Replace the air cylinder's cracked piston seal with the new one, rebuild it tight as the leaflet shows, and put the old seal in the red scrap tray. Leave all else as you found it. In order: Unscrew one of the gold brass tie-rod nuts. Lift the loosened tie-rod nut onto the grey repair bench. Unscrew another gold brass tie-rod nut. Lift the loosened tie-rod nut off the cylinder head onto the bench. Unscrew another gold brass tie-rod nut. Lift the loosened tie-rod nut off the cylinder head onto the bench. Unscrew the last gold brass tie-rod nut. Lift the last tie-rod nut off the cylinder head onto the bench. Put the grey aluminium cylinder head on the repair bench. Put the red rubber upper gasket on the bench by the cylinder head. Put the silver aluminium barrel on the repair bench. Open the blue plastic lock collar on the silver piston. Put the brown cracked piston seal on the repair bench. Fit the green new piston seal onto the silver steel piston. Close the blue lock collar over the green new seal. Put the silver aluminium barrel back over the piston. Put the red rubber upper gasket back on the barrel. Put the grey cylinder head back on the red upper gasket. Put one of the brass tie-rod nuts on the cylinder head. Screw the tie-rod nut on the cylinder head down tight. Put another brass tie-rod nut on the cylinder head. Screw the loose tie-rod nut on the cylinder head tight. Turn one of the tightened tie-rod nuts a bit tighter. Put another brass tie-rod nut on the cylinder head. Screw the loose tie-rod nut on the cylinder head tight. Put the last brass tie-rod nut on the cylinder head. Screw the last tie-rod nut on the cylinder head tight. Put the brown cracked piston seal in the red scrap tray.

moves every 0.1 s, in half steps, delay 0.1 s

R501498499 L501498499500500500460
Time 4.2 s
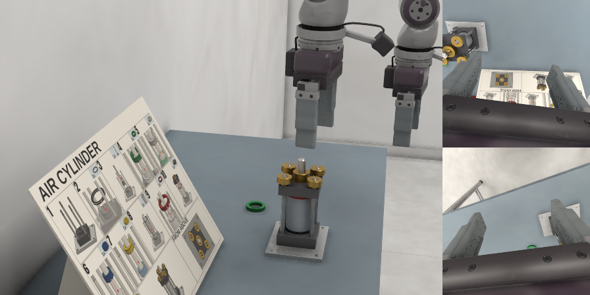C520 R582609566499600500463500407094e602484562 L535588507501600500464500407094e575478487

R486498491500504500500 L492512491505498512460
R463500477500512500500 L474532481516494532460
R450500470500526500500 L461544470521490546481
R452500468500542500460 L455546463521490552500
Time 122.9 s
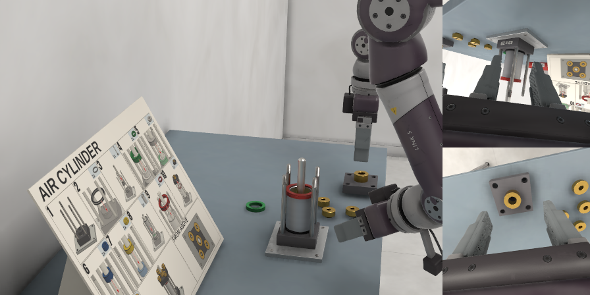C520 R572632610499600501478500402064e595512594 L553635524457558569416500446042e557538493

R457430428
R455434422
R452436422
R453434420
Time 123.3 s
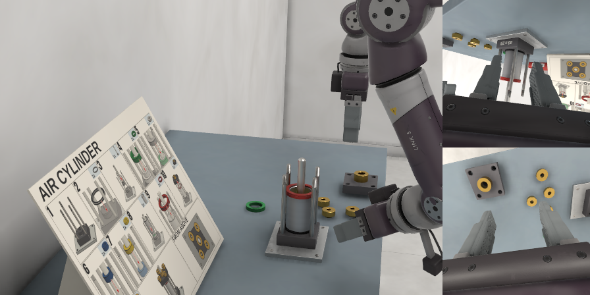C520 R562617595499600501478500402064e594500582 L553635524457558569416501446042e557538493

R453436420
R452440419
R449446416
R447456413
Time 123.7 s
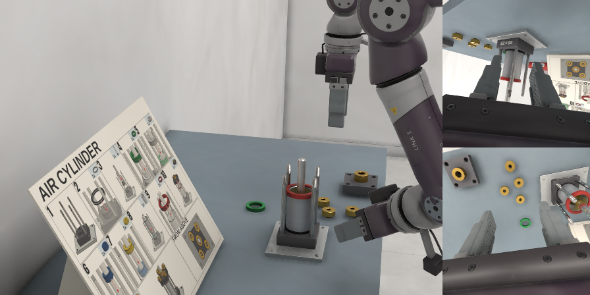C520 R554606581499600501478500402064e594493570 L553635524457558569416501446042e557538493

R444472410
R444490407
R443506406
R452532422
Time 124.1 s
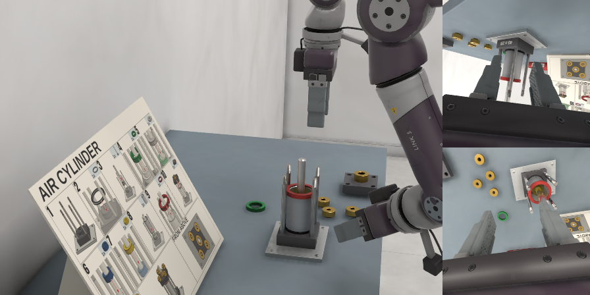C520 R540600561499600500478500403064e591493559 L553635524457558569416501446042e557538493

R471568451
R488590476
R497590491
R500564497
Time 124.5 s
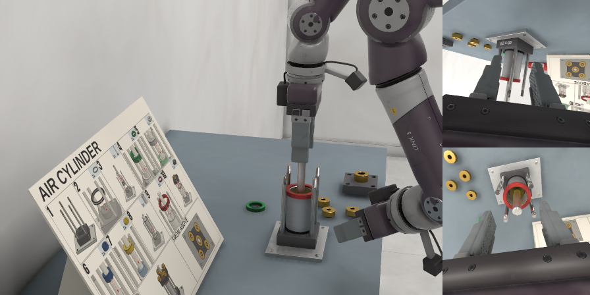C520 R534614552500600500478500402064e583505553 L553635524457558569416501446042e557538493

R503532500
R501508499
hold
hold
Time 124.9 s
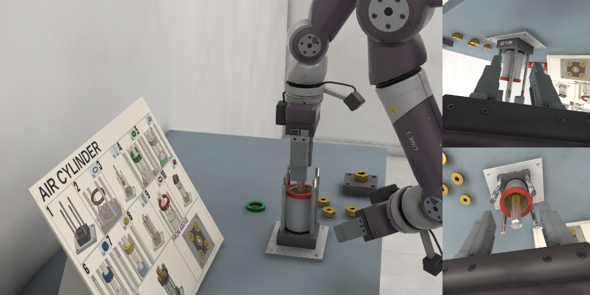C520 R534621552499600500478499402064e580511553 L553635524457558569416501446042e557538493

hold
R501524501
R501546501
R504546502501500499500
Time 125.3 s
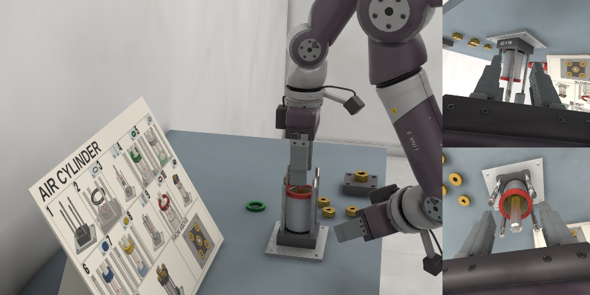C520 R534624552499600499478499402064e579512553 L553635524457558569416501446042e557538493

R503532500
R503516500501500501500
R503506500
hold
